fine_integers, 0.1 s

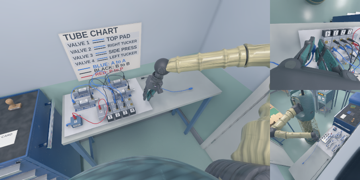R 604 -258 142, 6 29 -96, 26 92 29, 14. Base. Head -18 47. Camera 126 -26 763, 65 -21 -73, -31 -95 0
60350,-25816,14225,4157,30607,4638,1370,0,0,0,-3140,8205

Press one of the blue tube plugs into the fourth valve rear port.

59880,-22350,13590,2271,29575,2013,0,-9,3,-3,-3135,8205
